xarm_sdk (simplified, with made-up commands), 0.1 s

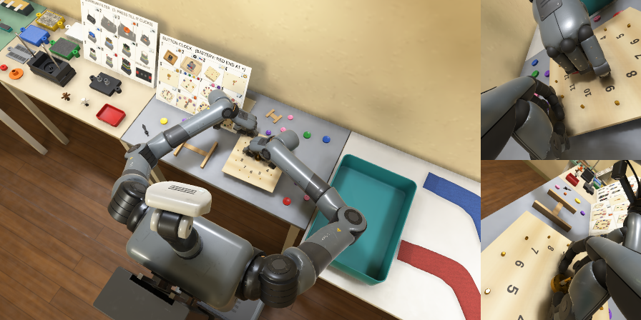R 526 57 42, -1 -1 -100, 6 100 -1, 18, tips 17 22 108, 26 70 109, 6 44 69, -13 41 62. L 603 147 39, 0 0 -100, -33 94 0, 0, tips 18 -37 106, 25 -56 107, 6 -44 73, -13 -40 66. Base. Camera -41 -221 1283, 38 24 -89, 48 -88 -4
right.set_servo_cartesian([525.8, 56.7, 41.7, -179.6, -0.3, 176.4])
right.set_gripper_position(157)
right.move_thumb(16.8, 22.4, 107.7)
right.move_index(26.0, 69.6, 109.2)
right.move_middle(5.6, 43.6, 69.3)
right.move_ring(-13.2, 40.7, 62.0)
left.set_servo_cartesian([603.5, 146.8, 39.1, -179.7, 0.2, -160.5])
left.set_gripper_position(0)
left.move_thumb(17.8, -36.6, 105.8)
left.move_index(24.8, -55.7, 107.2)
left.move_middle(5.6, -43.7, 73.2)
left.move_ring(-13.1, -40.4, 65.7)
base.move(0.0, 0.0, 0.0)

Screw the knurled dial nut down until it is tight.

right.set_servo_cartesian([526.7, 56.8, 41.6, -179.6, -0.3, 176.4])
right.set_gripper_position(79)
right.move_thumb(17.7, 26.7, 107.6)
right.move_index(26.1, 65.1, 108.3)
right.move_middle(5.6, 43.8, 74.9)
right.move_ring(-13.3, 40.4, 66.4)
left.set_servo_cartesian([603.4, 147.7, 35.8, -179.9, 0.1, -160.5])
left.move_thumb(17.6, -35.0, 106.9)
left.move_index(24.7, -57.5, 108.6)
left.move_middle(5.6, -43.7, 72.7)
left.move_ring(-13.2, -40.4, 64.9)
base.move(0.1, 0.0, 0.0)
